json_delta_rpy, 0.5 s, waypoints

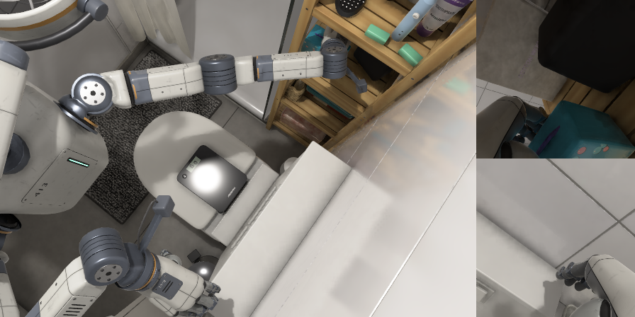R 443 22 1127, 0 0 -100, 100 0 0, 96, tips 15 -12 123, 21 106 124, 4 106 125, -13 107 122, -28 104 102. L 374 685 882, -35 9 -93, -4 -100 -8, 61, tips 15 -12 125, 21 -92 128, 4 -84 125, -13 -90 122, -27 -90 109. Camera 456 157 1840, -10 13 -99, 81 59 0

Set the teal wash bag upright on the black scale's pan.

{"right": {"position": {"x": -0.1, "y": 0.0, "z": 0.0}}, "left": {"position": {"x": 3.1, "y": -3.4, "z": 11.8}, "rotation": {"roll": 1.0, "pitch": -0.1, "yaw": -1.0}, "grip": 0.37, "thumb": {"thumb_x": 2.3, "thumb_y": -34.1, "thumb_z": -8.2}, "index": {"index_x": -0.1, "index_y": 12.4, "index_z": -0.8}, "middle": {"middle_x": 0.6, "middle_y": 18.5, "middle_z": -2.7}, "ring": {"ring_x": 0.0, "ring_y": 7.9, "ring_z": -0.5}, "little": {"little_x": -0.8, "little_y": 3.0, "little_z": 0.5}}}
